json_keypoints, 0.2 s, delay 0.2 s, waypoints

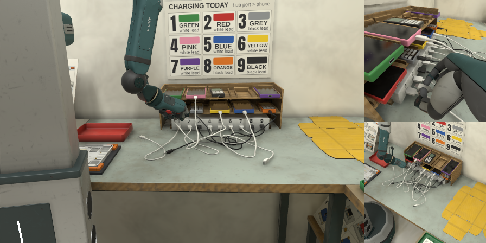R 286 -390 875, 59 -11 -80, -24 -97 -4, 2, tips 19 35 106, 18 57 108, 6 45 62. Base. Camera -742 -262 1178, 95 -14 -29, -15 -99 -3
{"arm": {"points": [216.1, -375.8, 971.7, 289.1, -379.0, 875.9, 283.9, -400.0, 875.1], "thumb": [18.5, 34.7, 106.4], "index": [18.4, 57.3, 108.0], "middle": [6.3, 45.3, 62.3]}, "base": [0.0, 0.0, 0.000]}

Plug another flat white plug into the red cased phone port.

{"arm": {"points": [212.0, -420.0, 951.4, 273.8, -411.6, 848.3, 268.7, -430.8, 845.7], "thumb": [20.6, 50.8, 96.8], "index": [21.9, 42.8, 98.0], "middle": [6.3, 44.6, 63.2]}, "base": [0.2, 0.0, 0.000]}
